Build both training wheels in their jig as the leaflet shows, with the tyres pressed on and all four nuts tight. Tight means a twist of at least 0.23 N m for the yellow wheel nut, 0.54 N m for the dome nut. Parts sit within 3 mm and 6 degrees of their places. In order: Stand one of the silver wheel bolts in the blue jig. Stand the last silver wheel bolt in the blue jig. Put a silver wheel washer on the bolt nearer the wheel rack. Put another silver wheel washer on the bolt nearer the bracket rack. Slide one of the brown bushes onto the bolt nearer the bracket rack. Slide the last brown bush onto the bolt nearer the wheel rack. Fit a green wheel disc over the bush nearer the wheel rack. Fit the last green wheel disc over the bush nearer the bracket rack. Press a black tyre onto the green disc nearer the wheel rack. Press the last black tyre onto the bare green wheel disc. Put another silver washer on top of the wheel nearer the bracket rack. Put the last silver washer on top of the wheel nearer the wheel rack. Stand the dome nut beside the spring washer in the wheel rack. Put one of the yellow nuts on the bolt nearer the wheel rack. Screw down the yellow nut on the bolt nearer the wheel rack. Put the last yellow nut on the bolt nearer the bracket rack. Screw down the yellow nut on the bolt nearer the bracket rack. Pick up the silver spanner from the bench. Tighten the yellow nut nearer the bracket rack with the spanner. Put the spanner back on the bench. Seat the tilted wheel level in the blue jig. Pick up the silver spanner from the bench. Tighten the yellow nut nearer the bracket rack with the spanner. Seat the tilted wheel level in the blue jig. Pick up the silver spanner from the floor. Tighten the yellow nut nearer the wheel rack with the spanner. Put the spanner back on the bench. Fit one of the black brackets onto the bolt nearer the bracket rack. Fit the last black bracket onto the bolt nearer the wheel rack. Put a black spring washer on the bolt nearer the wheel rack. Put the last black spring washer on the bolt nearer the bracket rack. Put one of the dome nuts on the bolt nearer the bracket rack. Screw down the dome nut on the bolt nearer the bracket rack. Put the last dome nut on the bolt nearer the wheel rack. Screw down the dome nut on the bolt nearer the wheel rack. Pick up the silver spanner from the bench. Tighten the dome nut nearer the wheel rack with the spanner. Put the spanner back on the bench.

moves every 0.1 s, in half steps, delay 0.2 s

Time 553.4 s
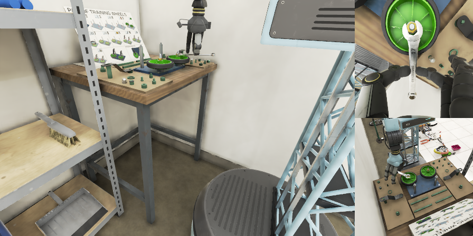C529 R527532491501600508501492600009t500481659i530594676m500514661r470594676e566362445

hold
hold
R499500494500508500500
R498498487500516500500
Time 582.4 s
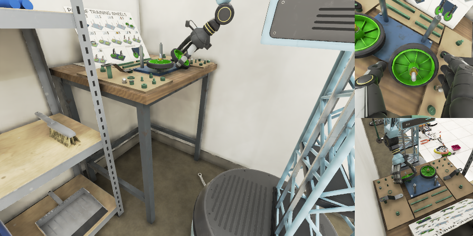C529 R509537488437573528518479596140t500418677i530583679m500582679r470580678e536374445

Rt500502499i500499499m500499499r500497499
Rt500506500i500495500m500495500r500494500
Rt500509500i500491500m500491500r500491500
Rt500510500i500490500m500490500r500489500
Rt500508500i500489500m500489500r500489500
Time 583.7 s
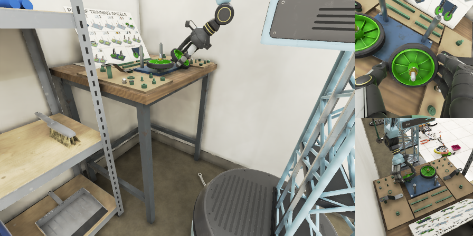C529 R509537488438573528518479596121t500426677i530564679m500570678r470564678e536374445

hold
Ri500496500m500488501
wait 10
R500494500
R500490500
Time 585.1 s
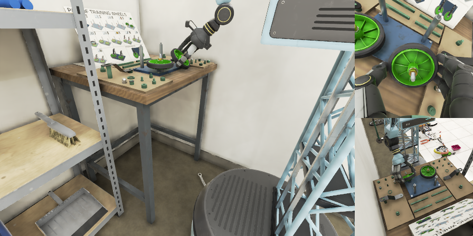C529 R509537488438573528518479596121t500425676i530563679m500569678r470563678e536374445

R502488498
R502488498500500498500
R498490500502498488500
R494492499502496478500
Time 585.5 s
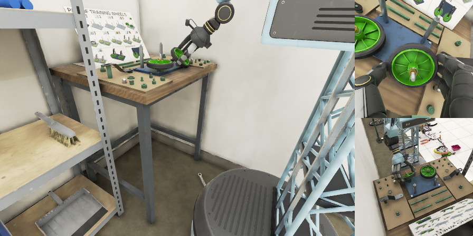C529 R510535488438573528518478596121t500425676i530563679m500569678r470563678e537373443

R490492498504496472500
R492492500502496472500
R490492500504496470500
R492496498504496470500
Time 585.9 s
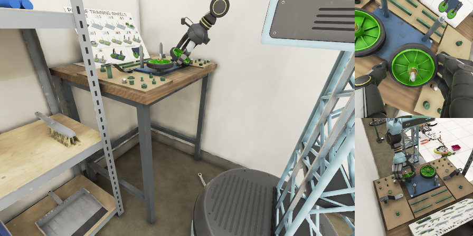C529 R508534488450582528512474596121t500425676i530563679m500569678r470563678e534367434

R490496498504496470500e471486449
R492496500504496470500
R490494500506496471500
R488496498506496471500
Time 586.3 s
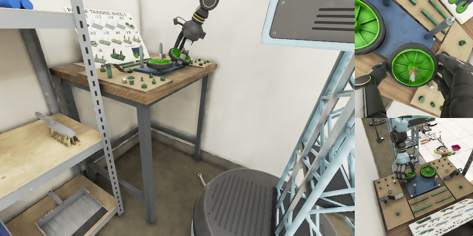C529 R507534488466590529503470595121t500425676i530563679m500569678r470563678e529364425

R488496498506496471500
R491498496506494473500
R495500497502494482500
R498504498496496491500
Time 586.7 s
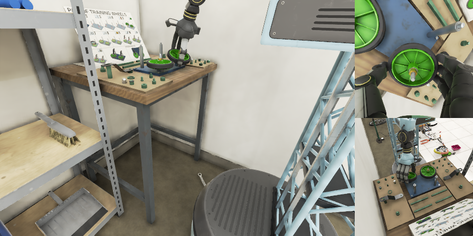C529 R506533488483593532494467594120t500425676i530563679m500569678r470563678e525363419

R502502502493498494500
R501498504495496497500
R498498502495496497500
R500502500492496498500
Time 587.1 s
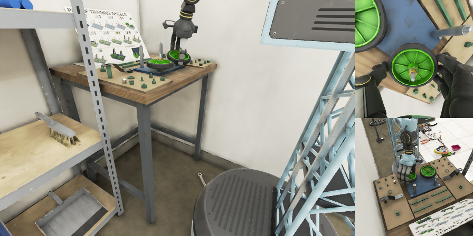C529 R505534488488595529489470595120t500425676i530563679m500569678r470563678e534362426

R501498504492496498500
R501498504492496498500
R497498504491494496500
R497502504489494496500
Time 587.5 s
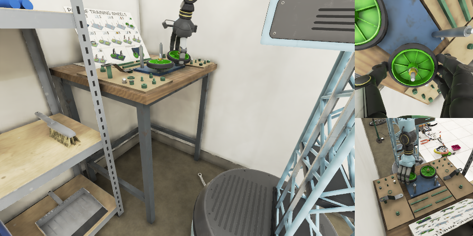C529 R505534488489596524486474596120t500425676i530563679m500569678r470563678e547362437

R499500506489494496500
R498500502487494495500e548520544
R497502504483492493500
R496506507480490490500
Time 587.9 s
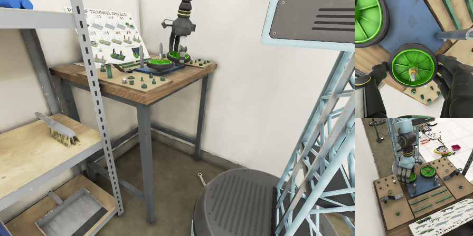C529 R505534489492598517481482597120t500425676i530563679m500569678r470563678e559366447

R496506509478488489500
R494502507480490490500
R497500504487494493500
hold
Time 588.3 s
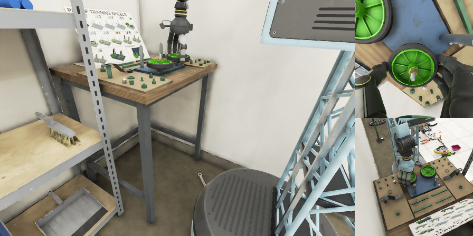C529 R504535490499600502473498596120t500426676i530563679m500569678r470563678e568374458

hold
hold
hold
R500500498
hold
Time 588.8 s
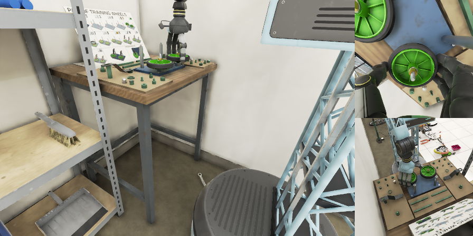C529 R504535490500600500472500596120t500426676i530563679m500569678r470563678e569375459

R500502498
hold
R502502500
R502502500
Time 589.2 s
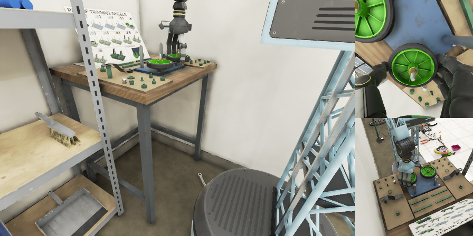C529 R504536490500600500472500596120t500426676i530563679m500569678r470563678e568375459

R500504500
hold
hold
hold
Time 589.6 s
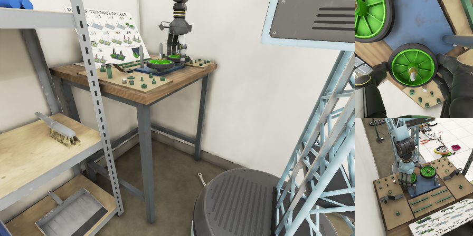C529 R504537490500600500472500596120t500426676i530563679m500569678r470563678e568376460

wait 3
R500502498
R500504500
R500504500
R500502500t500512502i500497500m500491501r500492500
Rt500504501i500499500m500497500r500498500
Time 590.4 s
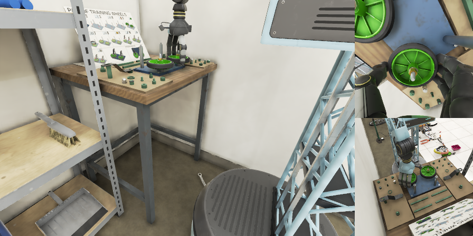C529 R504537490500600500472500596120t500426676i530563679m500569678r470563678e568376460

Rt500499500i500501500m500501500r500501500
hold
Rt500499500i500501500m500501500r500501500
Ri500501500m500501500r500501500
Rt500497500i500504500m500503500r500503500
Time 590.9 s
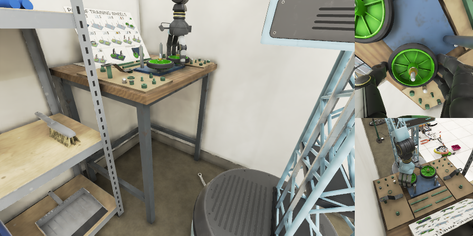C529 R504537490500600500472500596124t500423676i530564679m500571678r470565678e567376460

Rt500495500i500509500m500506500r500509500
Rt500493500i500513500m500509500r500513500
Rt500493500i500513499m500509500r500512500
Rt500494501i500511500m500507501r500509501
Ri500509499m500507500r500509500
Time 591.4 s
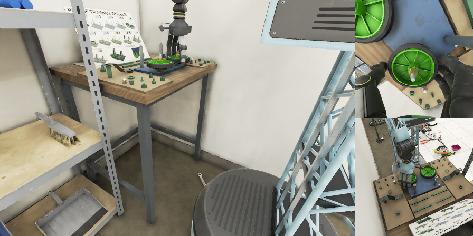C529 R504537490500600500472500596137t500418676i530574679m500578678r470575678e567376460

Rt500496500m500504500
Rt500498500m500501500
hold
hold
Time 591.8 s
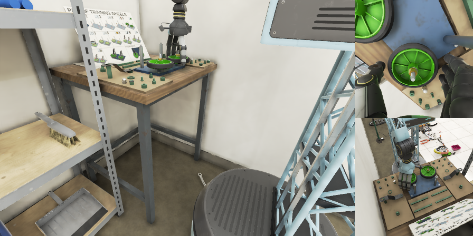C529 R504537490500600500472500596151t500412676i530585678m500586678r470585678e567376460

Rt500501500
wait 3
R500498500
R500488498
R502478498
R502472498
R502472498
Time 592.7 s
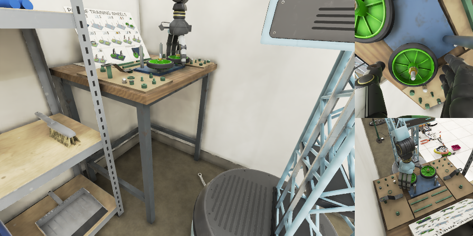C529 R504535489500600500472500596150t500413676i530585678m500586678r470586678e568374459

R500472498
R502470498500502500500
R508462491500516500500
R516452483500530500500
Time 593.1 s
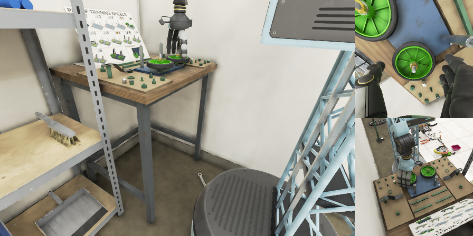C529 R505529489500600500473500596150t500413676i530585678m500586678r470586678e570371456

R519444477500538500500e516456452
R518448479500536500500
R513468486498524500500
hold
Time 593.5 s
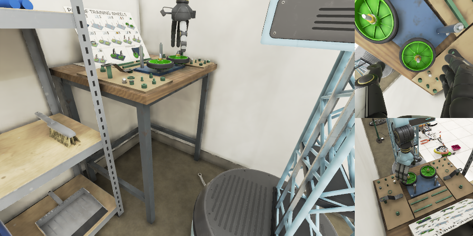C529 R508519485500600501496499600150t500413676i530585678m500586678r470586678e573362446

hold
hold
hold
R506496491500514500500
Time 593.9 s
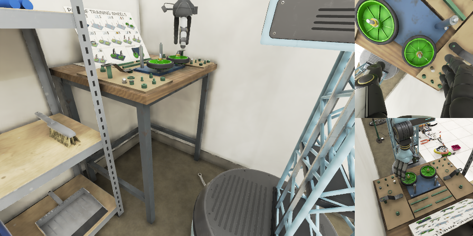C529 R509518485500600500500500600150t500413676i530585678m500586678r470586678e574361445

R514494482500530500500
R519494475500538500500
R519494475500538500500
R517496479500538500500
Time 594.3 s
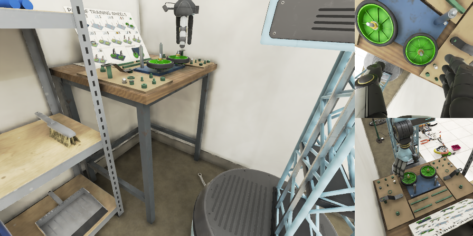C529 R511517482500600500517500599150t500413676i530585678m500586678r470586678e573358441

R517494477500538500500e497482475
R517494477500538500500
R517494477500536500500
R517494477500536500500
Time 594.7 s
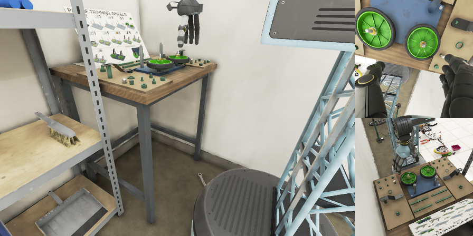C529 R515516477500600500543500590150t500413676i530585678m500586678r470586678e572355436

R517492477500538498500
R517492479500538500500
R517494477500536500500
R518496479500536500500e502488478
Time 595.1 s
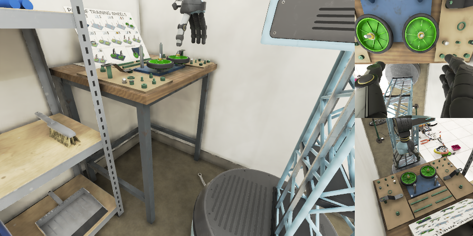C529 R518514472500600500565500576150t500413676i530585678m500586678r470586678e570351430

R519494477498536500500
R518494479498538500500
R517494477500538500500
R517494477500538498500
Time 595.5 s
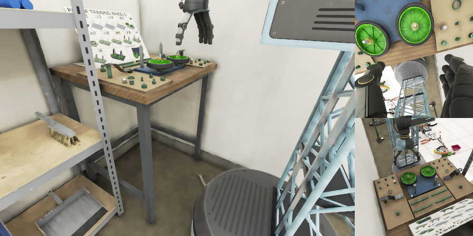C529 R522513468500600500583500556150t500413676i530585678m500586678r470586678e570348425

R517492477500536500500
R519494477500536500500
R518494479500538500500
R517494479498538500500
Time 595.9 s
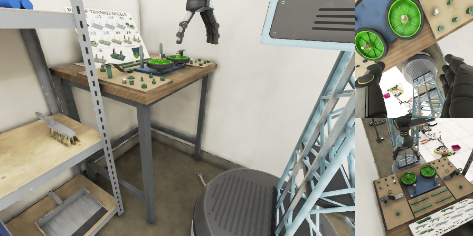C529 R526512463500600500595500532150t500413676i530585678m500586678r470586678e569346418

R517496479498536500500
R519496477500536500500
R519496475500538498500
R519494477500538498500
